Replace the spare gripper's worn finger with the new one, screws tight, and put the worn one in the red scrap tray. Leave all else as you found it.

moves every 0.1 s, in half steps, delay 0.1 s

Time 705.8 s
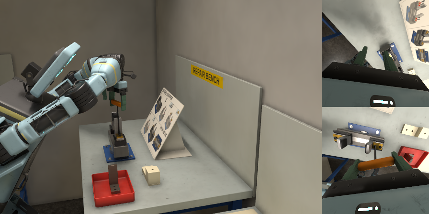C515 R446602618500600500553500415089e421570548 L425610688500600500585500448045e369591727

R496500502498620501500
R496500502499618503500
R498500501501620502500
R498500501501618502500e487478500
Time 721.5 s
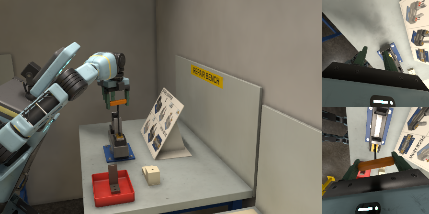C515 R446601618499600500574501567089e413559549 L425610688500600500585500448045e369590727

R498500501501382497500
R498500501500382500500
R500500500500384500500
R498500501501382497500
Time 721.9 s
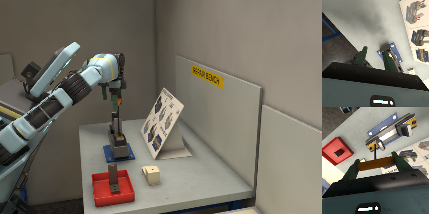C515 R446601618500600500495500600089e417563548 L425610688500600500585500448045e369590727

R497500499501386497500e505506496
R497500499500394500500
R498498501500396500500
R500500500502390499500
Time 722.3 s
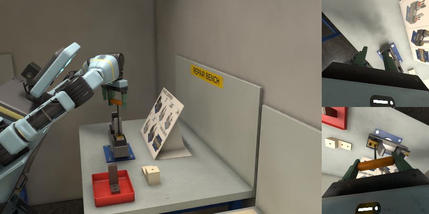C515 R445601618500600500422500563089e418565548 L425610688500600500585500448045e369591727

R499500498502384499500
R499500498500382500500e506510499
R498500501499382498500
R500500500499384498500
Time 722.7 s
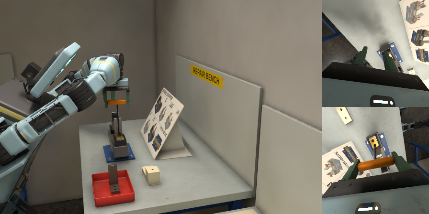C515 R445601618500600501400500494089e420569548 L425610688500600500585500448045e369590727

R499500498500384500500
R501500497500384500500
R501500497502382499500
R500500500500382500500
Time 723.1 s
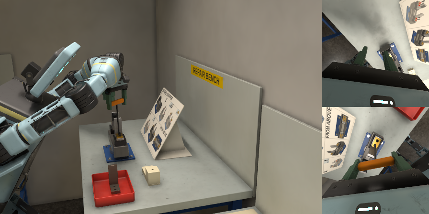C515 R445601618500600500450500413089e422572548 L425610688500600500585500448045e369590727

R502500499500382500500
R502500499500382500500
R502500499502382499500
R501500502501384497500
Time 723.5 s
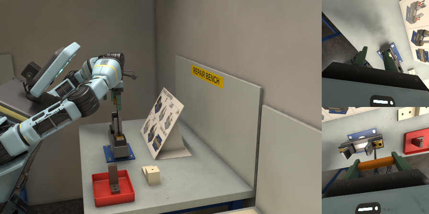C515 R445601618499600500525500403089e423575549 L425610688500600500585500448045e369590727

R500500500499406498500e498500501
R500504500500450500500
R500506500e499494494
R500510500e499490492
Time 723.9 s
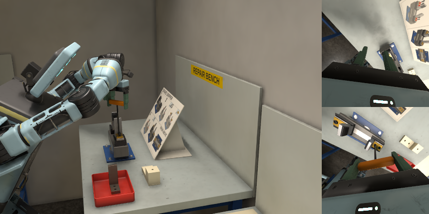C515 R445601618500600500585500448089e424576549 L425610688500600500585500448045e369590727

R500508500e498492495
hold
hold
hold
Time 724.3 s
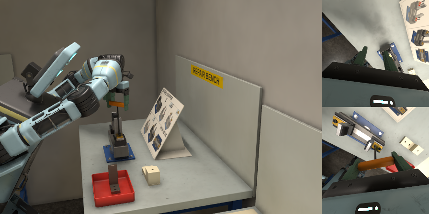C515 R446603618500600500585500448089e423574548 L425610688500600500585500448045e369591727

hold
R498500501498548501500e489480496
R497500499498598501500
R497500499498618501500
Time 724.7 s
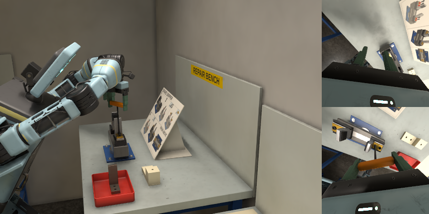C515 R446603618500600500570500429089e423573548 L425610688500600500585500448045e369591727

R497500499499620503500e491484495
R498500501499618503500
R498500501499618503500
R498500501498618501500
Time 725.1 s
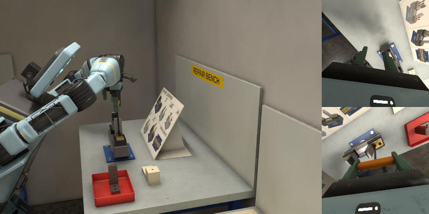C515 R445603618500600500488500401089e421569547 L425610688500600500585500448045e369590727

R498500501498618501500
R498500501498612501500
R498500501501606502500
R499500503500608500500
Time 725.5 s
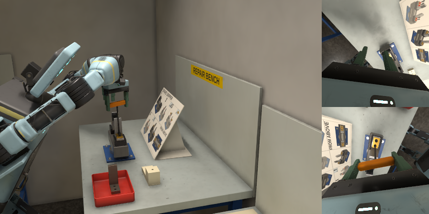C515 R445603618500600500417500444089e419566547 L425610688500600500585500448045e369590727

R499500503499612503500
R499500503499618503500e485480505
R501500502501620502500
R501500502500618500500
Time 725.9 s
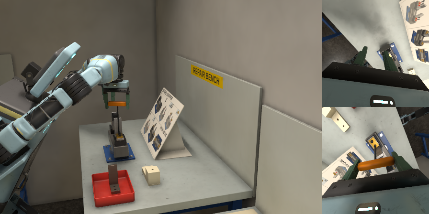C515 R445603618500600500404500527089e416562548 L425610688500600500585500448045e369590727

R501500502499616503500
R501500502499618503500e481482506
R500502500500618500500
R498502501500614500500
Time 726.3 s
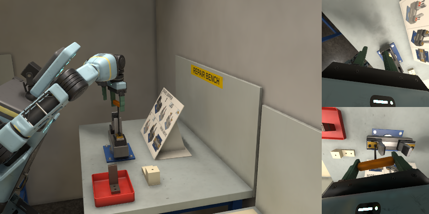C515 R446603618500600500450500587089e413558549 L425610688500600500585500448045e369590727

R500502500501606502500
R501502502499604503500
R501502502499602503500e497502503
R500502500501602502500e506506495
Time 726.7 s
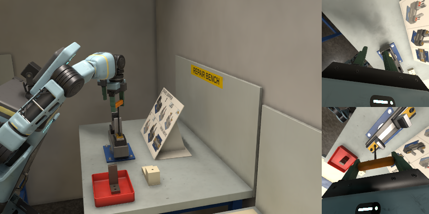C515 R446603618500600499539501592089e409555550 L425610688500600500585500448045e369590727

R499502498501602502500
R499502498501598502500e503500497
R500502500501568502500
R500502500501530502500e509506496
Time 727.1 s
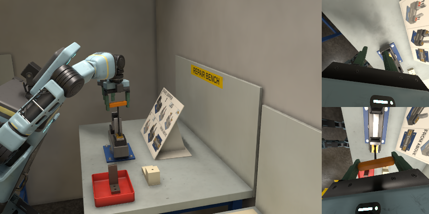C515 R446603618501600499587500549089e409555550 L425610688500600500585500448045e369590727

hold
hold
R500494500501490502500
R500486500501476502500e511512495
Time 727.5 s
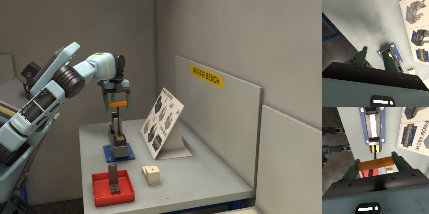C515 R446603618500600499593500537089e410556550 L425610688500600500585500448045e369590727

R500486500500440500500e517520494
R502494499502404499500
R502500499502388499500
R500500500500382500500
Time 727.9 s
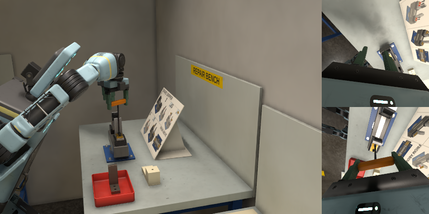C515 R446601618500600500561500579089e413559549 L425610688500600500585500448045e369591727

R498500501499384498500
R499500503501384497500
R498500501502384499500
R498500501500384500500
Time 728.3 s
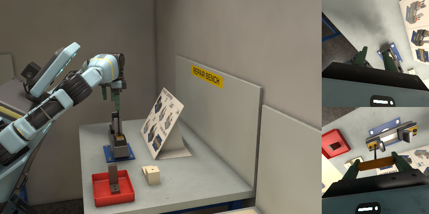C515 R446601618500600500478500598089e417563548 L425610688500600500585500448045e369590727

R498500501499390498500e504508498
R498500501502394499500
R497498499502392499500
R499500498500388500500e506510499
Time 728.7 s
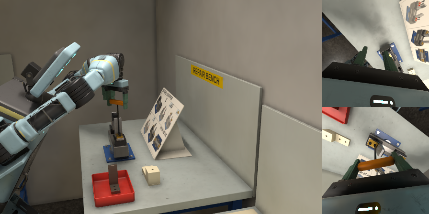C515 R445601618500600500413500550089e419566548 L425610688500600500585500448045e369590727

R499500498500384500500
R500500500502384499500
R499500498501384497500
R499500498499384498500
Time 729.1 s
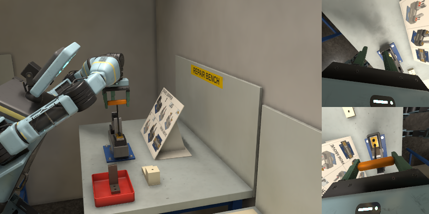C515 R445601618500600501406500466089e421569548 L425610688500600500585500448045e369590727

R499500498500382500500
R500500500500382500500
R502500499500382500500
R501500497499382498500
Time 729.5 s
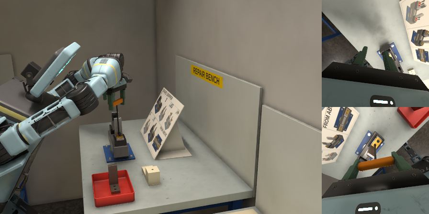C515 R445601618500600500466500406089e422572548 L425610688500600500585500448045e369590728

R502500499502382499500
R502500499502382499500e503506501
R502500499500382500500
R502500499499384498500
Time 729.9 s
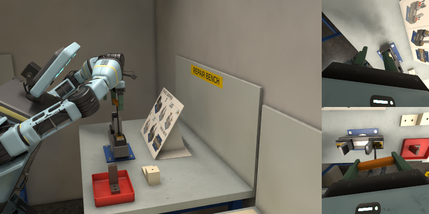C515 R445601617500600500551500414089e423575549 L425610688500600500585500448045e369590727

R501502502499416498500
R500504500500466500500e498494496
R498508501500494500500
R500508500e499494494
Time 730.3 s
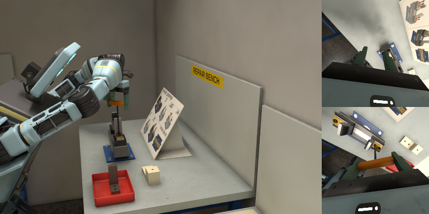C515 R446602618500600500585500448089e423575549 L425610688500600500585500448045e369590727

R500508500500500500500e499496494
hold
hold
R500500500498548501500
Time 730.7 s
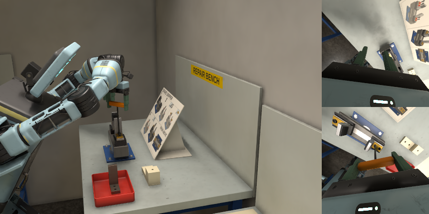C515 R445603618500600500585500448089e423574548 L425610688500600500585500448045e369590727

R497500499498596501500e488476492
R497500499500614500500
R497500499501614502500e490478493
R498500501499616503500
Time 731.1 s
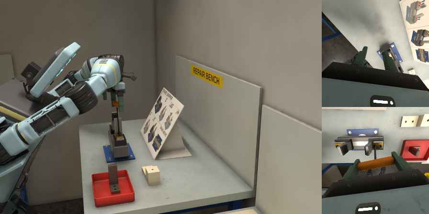C515 R445603618500600500534500406089e422571547 L425610688500600500585500448045e369591728

R498500501499616503500
R498500501498616501500
R498500501498614501500
R498500501498608501500
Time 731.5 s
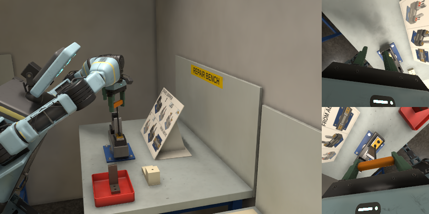C515 R445603618500600500459500409089e420567547 L425610688500600500585500448045e369591727

R499500503498604501500
R501500502499606503500
R500500500501610502500
R498500501500614500500
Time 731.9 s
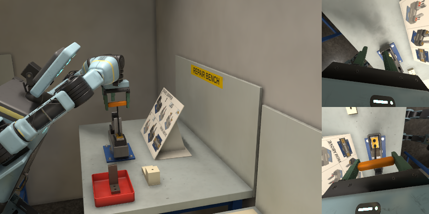C515 R445603618500600500406500467089e418565548 L425610688500600500585500448045e369590727

R499500503498618501500e482480504
R501500502499616503500
R501500502499614503500
R500500500500616500500e483480506
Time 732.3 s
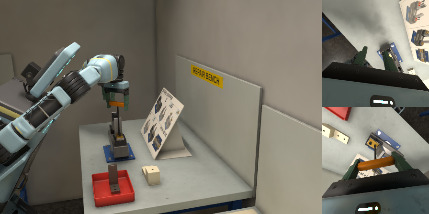C515 R446603618500600500419500559089e415561548 L425610688500600500585500448045e369590727

R500500500500616500500
R500500500500598500500
R501500502499570503500e503504501
R500500500499554503500e514516498
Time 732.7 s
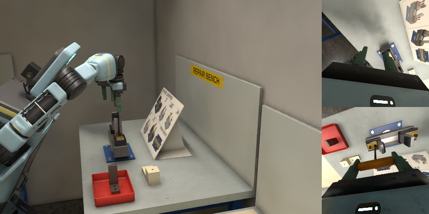C515 R446604618501600500484500599089e412557549 L425610688500600500585500448045e369591727

R502500499501552502500e513514494
R502500499501552502500
R500500500501552502500e501502497
R500500500501552502500e506508495
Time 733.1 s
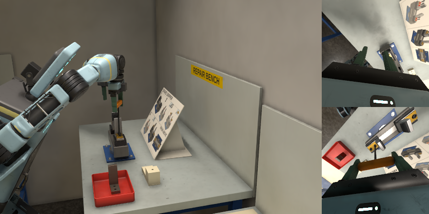C515 R446604618500600499522501598089e414559549 L425610688500600500585500448045e369590727

R500500500501554502500
R502500499501544502500
R500500500501530502500
R500500500503524501500
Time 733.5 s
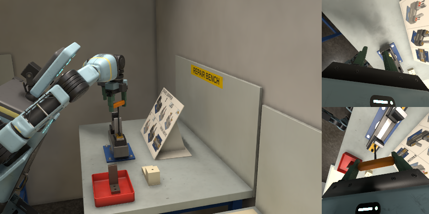C515 R446604618500600499552501585089e414560549 L425610688500600500585500448045e369590727

R499500498503522501500
R500500500500496500500
hold
hold
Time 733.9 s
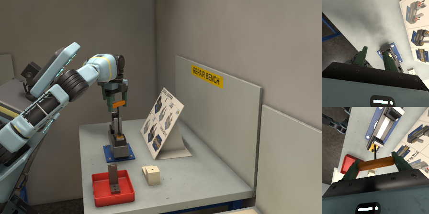C515 R446604618501600499556500583089e413559549 L425610688500600500585500448045e369590727

hold
hold
R502490499500500500500
R501484497501492502500
R501486497502452499500
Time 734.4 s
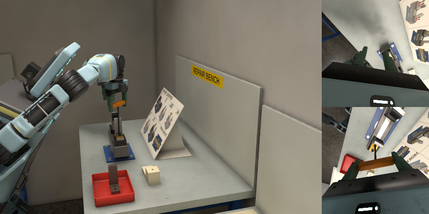C515 R446603618500600499555501583089e414559549 L425610688500600500585500448045e369591727

R500494500502410499500
R500496500500390500500
R499494498499386498500
R498492496501386497500
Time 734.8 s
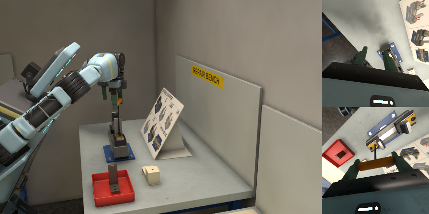C515 R446601618500600500503500600089e416562549 L425610688500600500585500448045e369590727

R498492496502386499500
R498494496500386500500
R500494496500386500500e505508498
R499494494500386500500
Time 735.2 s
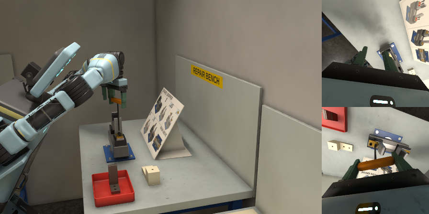C515 R446599617500600500426500567089e418565548 L425610688500600500585500448045e369590727

R498494495502386499500
R499498494501384497500
R499500494499384498500
R499500494500386500500
